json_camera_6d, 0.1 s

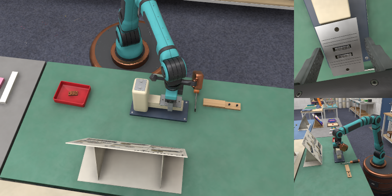R 106 13 1450, 1 55 84, 15 -83 54, 71. Camera 1295, -2 -55 -83
{"arm": {"position": [0.106, 0.013, 1.450], "rotation": [-0.989, -0.117, 0.091, 0.148, -0.827, 0.542], "gripper": 0.071}}

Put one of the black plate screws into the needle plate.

{"arm": {"position": [0.112, 0.001, 1.434], "rotation": [-0.989, -0.115, 0.094, 0.148, -0.824, 0.547], "gripper": 0.066}}
